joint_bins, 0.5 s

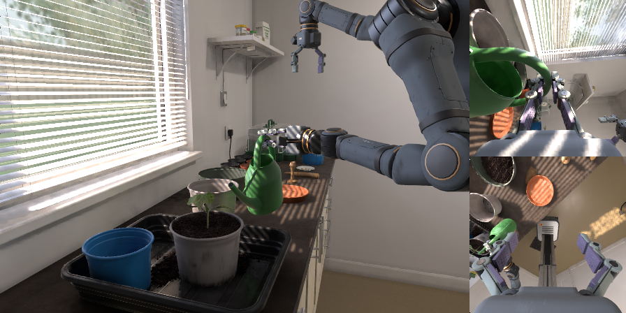R joints 96 -22 20 2 -116 23, 625 15 497, 0 0 -100, 0 -100 0, 106. L joints -40 9 133 -76 -26 -12, 444 310 294, 94 34 -2, 4 -6 100, 13. Torso joints 945. Camera -396 807 425, 89 -42 -19, -43 -90 -1

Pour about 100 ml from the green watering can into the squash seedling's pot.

128 128 128 128 128 128 255 126 158 134 133 109 155 0 128
